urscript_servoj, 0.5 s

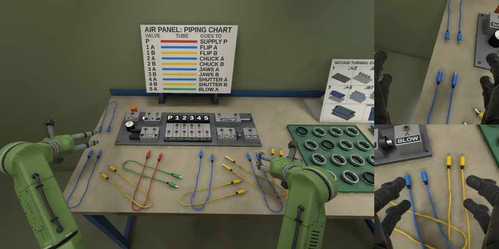R joints 21 -42 57 110 36 -95 110, 479 -317 87, 71 -14 -69, -19 -98 0, 79, tips 18 -48 146, 18 47 147, -18 47 147, -18 -47 147. L joints 34 -29 71 84 46 -94 99, 540 420 130, 75 15 -64, 20 -98 0, 126, tips 18 74 147, 18 -74 147, -18 -74 147, -18 74 147. Torso joints 687. Base. Head 0 46. Camera 112 0 655, 70 0 -72, 0 -100 0
servoj([0.3654, -0.7407, 1.0034, 1.9184, 0.6212, -1.6558, 1.9273]) # right
rq_move(96) # right
set_thumb([0.018, -0.048, 0.146]) # right
set_index([0.018, 0.047, 0.147]) # right
set_middle([-0.018, 0.047, 0.147]) # right
set_ring([-0.018, -0.047, 0.147]) # right
servoj([0.5972, -0.5028, 1.2329, 1.4616, 0.7956, -1.6364, 1.7324]) # left
rq_move(0) # left
set_thumb([0.018, 0.074, 0.147]) # left
set_index([0.018, -0.074, 0.147]) # left
set_middle([-0.018, -0.074, 0.147]) # left
set_ring([-0.018, 0.074, 0.147]) # left
set_torso([0.687])
set_base([0.000, 0.000, 0.0000])
set_head([0.0005, 0.7976])

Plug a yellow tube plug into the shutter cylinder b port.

servoj([0.3679, -0.7330, 1.0103, 1.9225, 0.6331, -1.6805, 1.9379]) # right
set_middle([-0.018, 0.048, 0.147]) # right
servoj([0.5954, -0.4951, 1.2367, 1.4659, 0.8020, -1.6564, 1.7468]) # left
set_torso([0.672])
set_base([0.000, 0.000, -0.0002])
